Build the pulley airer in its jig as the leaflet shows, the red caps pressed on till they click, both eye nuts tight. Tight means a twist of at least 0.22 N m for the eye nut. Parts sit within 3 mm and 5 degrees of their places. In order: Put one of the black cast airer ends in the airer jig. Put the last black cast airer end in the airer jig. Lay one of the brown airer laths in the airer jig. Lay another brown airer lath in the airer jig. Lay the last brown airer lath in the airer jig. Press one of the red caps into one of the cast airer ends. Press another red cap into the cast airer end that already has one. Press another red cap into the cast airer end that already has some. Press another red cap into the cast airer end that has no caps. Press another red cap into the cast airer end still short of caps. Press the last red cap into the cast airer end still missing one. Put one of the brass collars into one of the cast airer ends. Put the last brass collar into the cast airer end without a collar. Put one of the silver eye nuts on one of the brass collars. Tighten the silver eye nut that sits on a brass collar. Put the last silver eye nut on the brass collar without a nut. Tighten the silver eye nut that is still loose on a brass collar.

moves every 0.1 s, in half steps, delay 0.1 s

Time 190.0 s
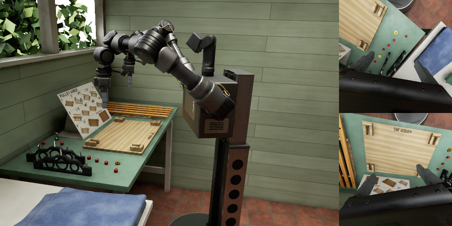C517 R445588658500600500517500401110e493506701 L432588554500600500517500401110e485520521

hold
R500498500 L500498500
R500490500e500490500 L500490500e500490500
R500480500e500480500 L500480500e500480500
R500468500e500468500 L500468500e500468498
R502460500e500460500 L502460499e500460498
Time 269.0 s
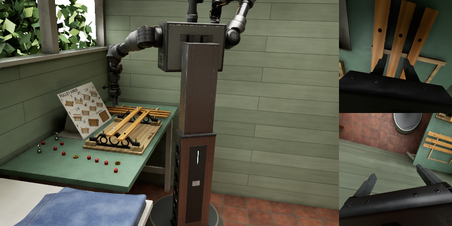C517 R584524778500600500404500473110e632442735 L400652771500600501519499598045e411547720

L502504500
hold
L501502502
hold
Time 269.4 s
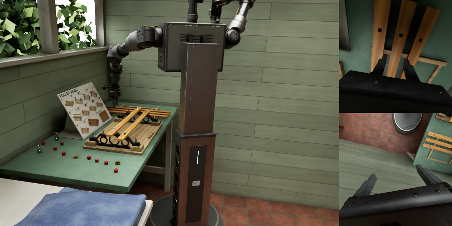C517 R584524778500600500404500473110e632442735 L401653771500600501519499598045e412548721

hold
hold
hold
hold
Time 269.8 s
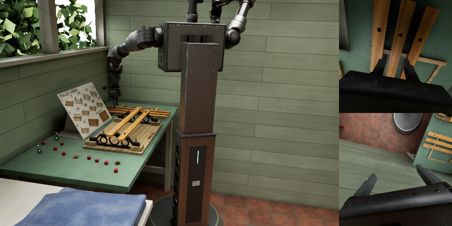C517 R584524778500600500404500473110e632442735 L401653771500600501519499598045e412548721

hold
L500516500
L498532500498500500500
L499542498
L499540498
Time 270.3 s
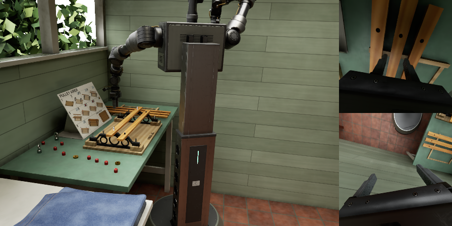C517 R584524778500600500404500473110e632442735 L400657771500600500519500598045e415551722

L499526498
hold
L498500500
L500500500500498500460
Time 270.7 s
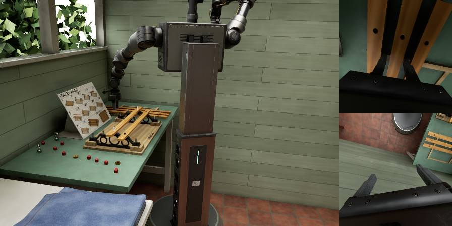C517 R584524778500600500404500473110e632442735 L400661771500600500519500598045e422556724

L500500500500498500460
L500500500500500500460
L500500500500500500460
L500500500500500500468
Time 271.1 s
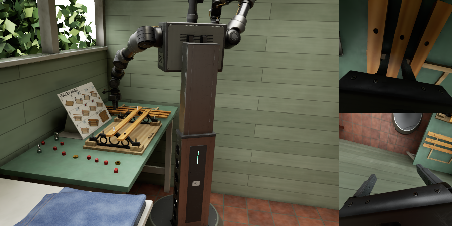C517 R584524778500600500404500473110e632442735 L400661771500600500519500598032e422556724

hold
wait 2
L500476498500502500500
L505450497500506500500
L512412495500518500500
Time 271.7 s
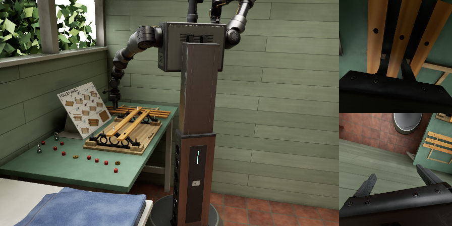C517 R584524778500600500404500473110e632442735 L401661770500600500519500598032e421555723

L523392483499532498500
L529378464499544498500
L536380443499550498500
L539392421499554498500e420414430
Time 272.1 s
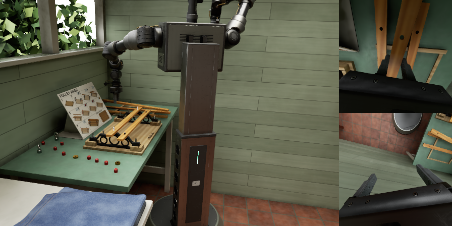C517 R584524778500600500404500473110e632442735 L404642768499600500537500593032e403540716

L539408404499558498500e431424428
L539428388497558497500
L541442378497558497500
L543460370497556497500
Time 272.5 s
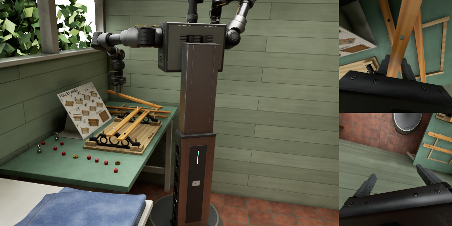C517 R584524778500600500404500473110e632442735 L411624751499600501568500573032e389525702

L544472369499558498500
L544484365497558497500
L546494365496558499500
L546508367496558499500e482508446
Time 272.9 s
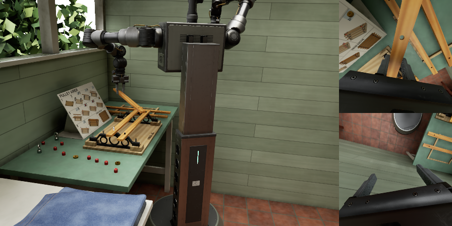C517 R584524778500600500404500473110e632442735 L419617727499600502591500542032e381522687

L545522373498558500500e490518456
L544544385497556497500
L543564395497554497500
L537574420497544497500
